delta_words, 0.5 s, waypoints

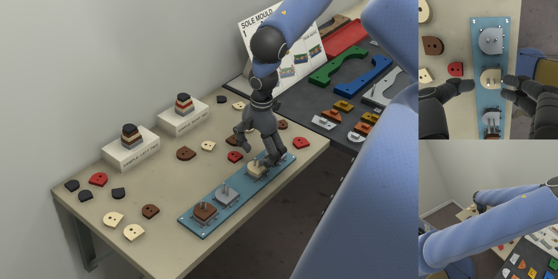R 146 895 1033, 1 100 -1, 69 -1 -73, 49, tips 0 -37 160, 15 35 162, -15 35 162. Base. Camera 967, 1 63 78, 100 -1 0

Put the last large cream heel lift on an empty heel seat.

R left 7 down 4 away 113 cw 47 open 1t500500499i500500500m500500500 B500500500
